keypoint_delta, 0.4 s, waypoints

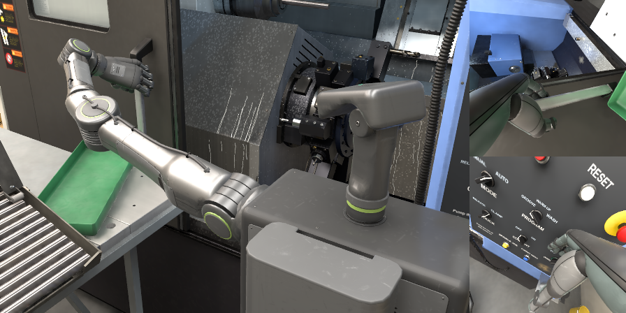R 673 464 761, 0 100 0, 55 0 84, 114, tips 18 -13 147, 25 124 148, 5 125 149, -15 125 145, -33 123 122. L -307 575 1596, 15 61 78, -98 -4 22, 28, tips 18 -34 148, 25 -83 149, 5 -77 149, -15 -77 145, -32 -80 130. Camera 1754, 0 45 89, 100 0 0

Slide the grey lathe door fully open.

R500500501 L496496505491515484483512494t500500500i500504499m500500500r500500500l499503500
